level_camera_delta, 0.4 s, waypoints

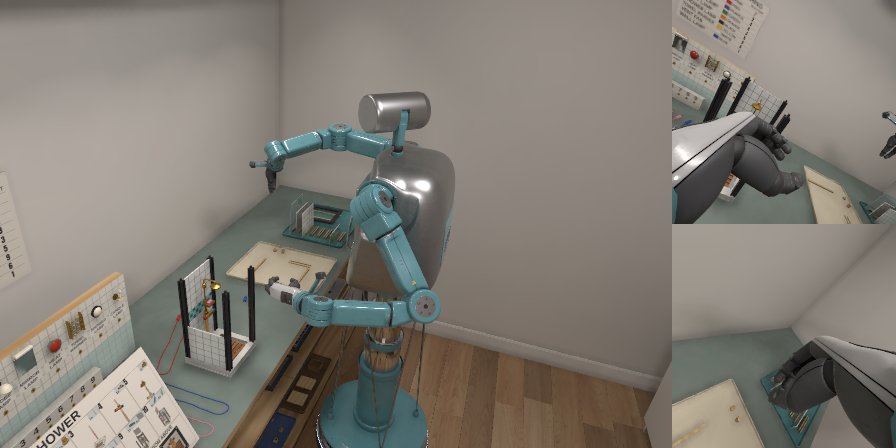R -218 791 1830, -3 100 5, -9 -5 99, 12, tips 15 33 125, 21 60 125, 4 61 126. L -109 844 1248, -4 26 97, 100 0 4, 31, tips 15 -23 125, 21 -70 125, 4 -70 125. Base. Camera 1125, 3 46 89, 100 -6 0

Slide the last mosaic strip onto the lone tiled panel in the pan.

R599562569502443500501t500499500i500501500m500500500 L500500500500500500499t500500500m500500500 B500500500
